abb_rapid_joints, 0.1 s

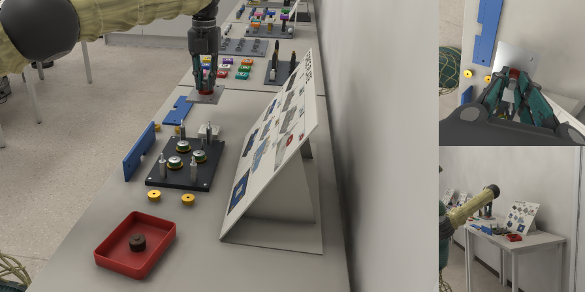R joints 114 -7 73 61 120 85 -16, 790 294 956, 2 1 -100, 98 -18 1, 21. Torso joints 463. Base. Camera 823 -769 1358, 1 87 -50, 100 0 1
MoveAbsJ [114.0,-7.1,73.0,61.1,119.8,84.6,-16.3], vmax, fine, tool0;
g_MoveTo 20.9;
Set_torso [462.6];
Set_base [0.0,0.0,0.0];

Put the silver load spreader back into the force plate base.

MoveAbsJ [115.1,-1.0,72.9,69.0,119.5,83.6,-15.0], vmax, fine, tool0;
g_MoveTo 13.3;
Set_base [-0.2,0.1,0.0];
